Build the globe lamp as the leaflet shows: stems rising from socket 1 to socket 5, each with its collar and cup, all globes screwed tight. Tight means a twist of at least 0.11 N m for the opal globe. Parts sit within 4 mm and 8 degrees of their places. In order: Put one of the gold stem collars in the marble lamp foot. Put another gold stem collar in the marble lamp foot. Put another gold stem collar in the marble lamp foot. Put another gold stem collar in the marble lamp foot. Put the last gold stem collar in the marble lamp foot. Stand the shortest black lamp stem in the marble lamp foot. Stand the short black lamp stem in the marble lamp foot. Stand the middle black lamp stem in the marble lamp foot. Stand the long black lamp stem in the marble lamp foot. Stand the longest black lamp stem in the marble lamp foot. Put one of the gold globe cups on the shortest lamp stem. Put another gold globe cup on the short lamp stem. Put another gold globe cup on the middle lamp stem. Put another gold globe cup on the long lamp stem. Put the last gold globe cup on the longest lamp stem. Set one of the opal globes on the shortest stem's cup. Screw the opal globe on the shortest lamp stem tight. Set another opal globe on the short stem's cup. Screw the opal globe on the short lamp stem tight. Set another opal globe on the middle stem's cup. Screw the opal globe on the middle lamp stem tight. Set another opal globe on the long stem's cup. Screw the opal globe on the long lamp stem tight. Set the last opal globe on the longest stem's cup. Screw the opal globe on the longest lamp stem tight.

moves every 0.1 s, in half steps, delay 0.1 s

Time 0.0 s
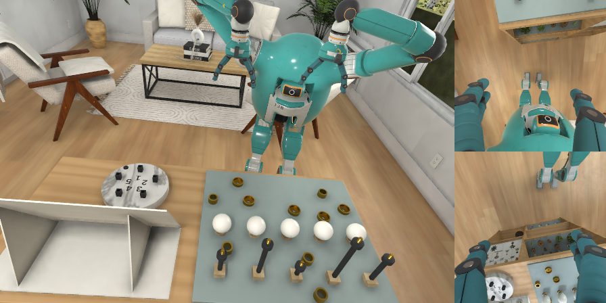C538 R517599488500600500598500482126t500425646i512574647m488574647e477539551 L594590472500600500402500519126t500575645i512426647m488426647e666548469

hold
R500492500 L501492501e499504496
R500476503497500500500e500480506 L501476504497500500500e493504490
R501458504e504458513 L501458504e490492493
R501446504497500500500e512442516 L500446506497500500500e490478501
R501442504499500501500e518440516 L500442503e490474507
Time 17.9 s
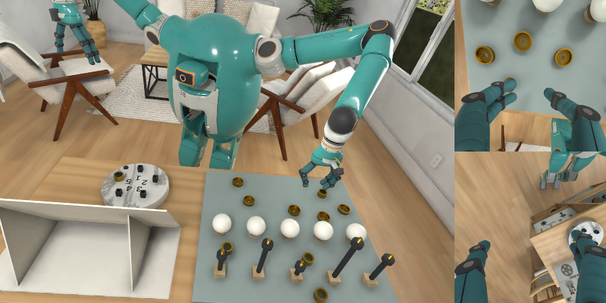C538 R388578463500600499591499458126t500425646i512574647m488574647e377522538 L586641399500600500400500493043t500531645i512470646m488470646e615541454

L542528498
L520518501
hold
hold
L491506520
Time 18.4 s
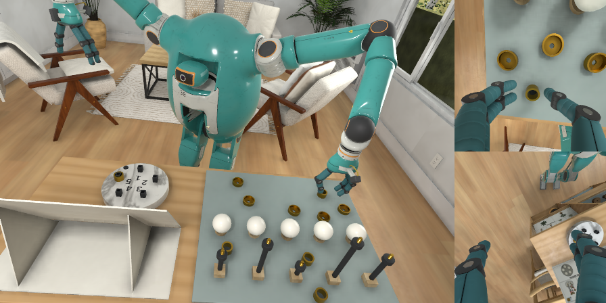C538 R388578463500600499591499458126t500425646i512574647m488574647e377522538 L597646399500600501400500493043t500531645i512470646m488470646e615542455

L485514536499500501500
L489522527
L497530508
L500532500
L501524499
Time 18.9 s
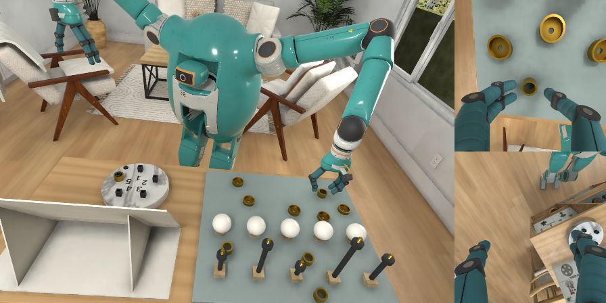C538 R388578463500600499591499458126t500425646i512574647m488574647e377522538 L595650404500600500400500493043t500531645i512470646m488470646e615542455

L500512500
hold
hold
hold
Lt500497500i500503500m500504500
Lt500489500i500511500m500511500
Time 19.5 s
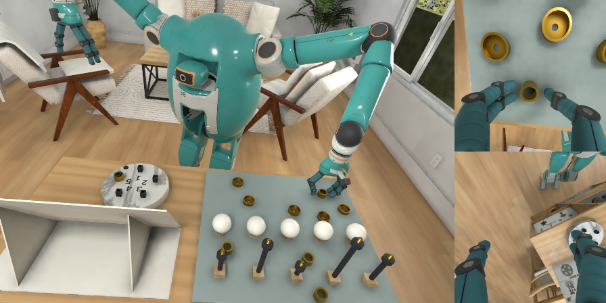C538 R388578463500600499591499458126t500425646i512574647m488574647e377522538 L595654404500600500400500493043t500531645i512470646m488470646e615543453

Lm500511500
Lt500489500i500511500m500511500
Lt500498500i500501500m500502500
Lt500494498i500504499m500505499
Lt500489495i500508497m500508497
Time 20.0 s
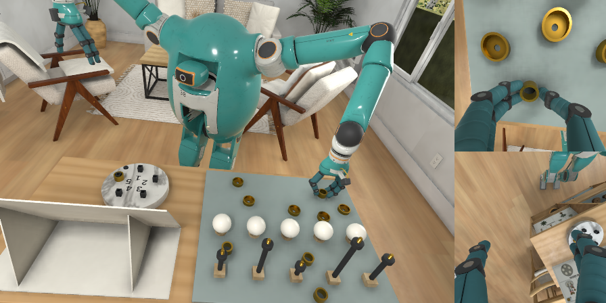C538 R388578463500600499591499458126t500425646i512574647m488574647e377522538 L595654404500600500400500493023t500520645i512480646m488481647e615543453

Lt500486494i500510496m500510496
L499498499t500489496i500509497m500509497
L494480500t500490497
L487460501i500508498
L465454503
